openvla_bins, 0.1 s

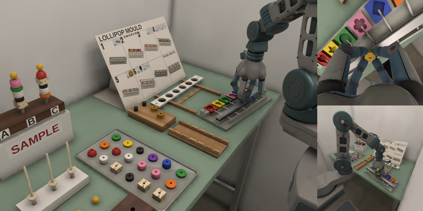R 336 -32 1089, -5 85 52, 77 36 -52, 21, tips 0 -20 158, 20 0 157, 0 20 157, -20 0 157. Base. Camera 1434, 4 -85 -52

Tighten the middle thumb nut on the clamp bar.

128 128 128 128 128 128 37 128 126 129 131 128 128 128 130 128 125 128 128 128 128 128
